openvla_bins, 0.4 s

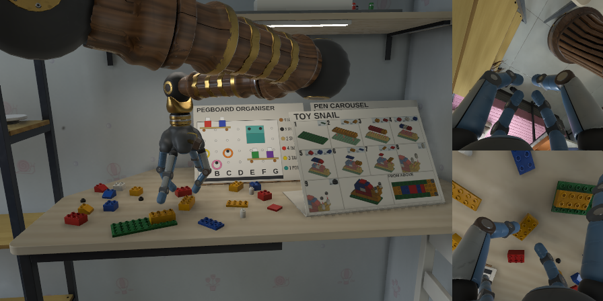R -122 104 940, 2 98 22, -96 -4 27, 47, tips 0 -34 179, 143 0 160, 0 33 179, -143 0 160. L -799 -77 759, 2 97 23, 99 2 -17, 30, tips 0 25 178, 25 0 178, 0 -25 178, -25 0 178. Camera 374, -2 -97 -23

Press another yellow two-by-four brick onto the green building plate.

132 134 137 128 110 124 63 128 128 128 128 128 128 128 128 128 129 128 129 128 128 128 128 128 128 39 128 128 128 128 128 128 128 128 128 128 128 128
